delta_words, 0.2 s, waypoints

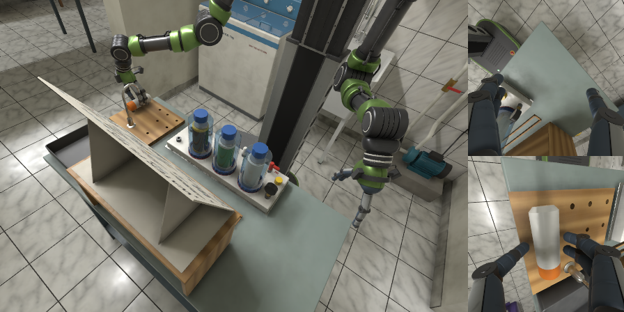R -357 695 880, 33 91 -24, 73 -41 -54, 53, tips 0 -35 145, 12 35 146, -12 34 146. L 392 541 338, 0 100 0, 4 0 -100, 126, tips 0 75 145, 12 -73 147, -12 -73 147. Base. Camera 750, 9 76 65, 99 -12 0

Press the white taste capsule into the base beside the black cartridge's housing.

R right 2 up 2 close 6t500505500i500495500m500496500 L right 0t500500500i500500500m500500500 B500500500
